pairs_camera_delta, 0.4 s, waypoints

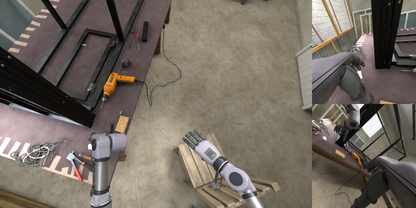R 188 207 688, -14 -4 99, -70 -70 -13, 96, tips 15 -12 123, 26 105 124, 5 106 125, -16 106 122, -40 102 103. L -291 161 770, -11 -5 99, 97 -23 9, 88, tips 15 5 124, 25 -98 125, 5 -98 125, -15 -98 122, -38 -96 106. Base. Camera 949, 0 -36 -93

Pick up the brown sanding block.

R: position x=-1 y=+0 z=+0 rotation rx=+0.0 ry=+0.1 rz=+0.0 thumb thumb_x=+0 thumb_y=+0 thumb_z=+0 index index_x=+0 index_y=+0 index_z=+0 ring ring_x=+0 ring_y=+0 ring_z=+0 | L: position x=-1 y=+0 z=+0 rotation rx=+0.1 ry=+0.2 rz=+0.0 grip=-1 thumb thumb_x=+0 thumb_y=+0 thumb_z=-1 index index_x=+0 index_y=+0 index_z=+0 middle middle_x=+0 middle_y=-1 middle_z=+0 ring ring_x=+0 ring_y=+0 ring_z=+0 little little_x=+0 little_y=+0 little_z=+0 | base forward=-31 left=+61 turn_left=-12.0
